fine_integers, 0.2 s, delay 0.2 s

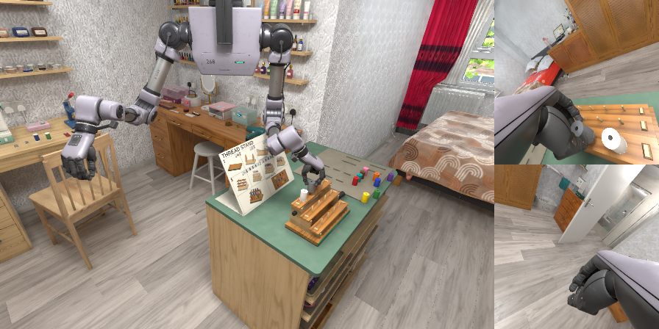R 530 -410 1058, 0 0 -100, 99 -14 0, 3, tips 15 37 125, 21 56 125, 5 55 125, -12 57 122, -30 57 109. L 331 372 930, -2 1 -100, -3 -100 -1, 22, tips 15 -28 124, 22 -65 125, 5 -64 125, -12 -41 60, -27 -39 55. Base. Camera 1219 130 1510, -87 -3 -49, -4 100 2
52956,-40952,105751,-23657,-20603,10,346,1493,3735,12490,2123,5619,12543,500,5542,12467,-1161,5660,12173,-3021,5728,10926,33139,37218,92956,-31321,423,357,2193,1550,-2759,12408,2204,-6472,12532,500,-6433,12488,-1154,-4131,6037,-2735,-3863,5476,0,0,0

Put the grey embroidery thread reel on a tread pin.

52927,-40962,105761,-23658,-20603,6,399,1426,3795,12406,2113,5616,12543,500,5602,12526,-1179,5653,12176,-3040,5720,10928,33144,37209,91035,-31321,425,362,673,1552,-3266,12304,2207,-6107,12440,500,-6241,12382,-1155,-4128,6046,-2736,-3861,5484,-4,-9,2
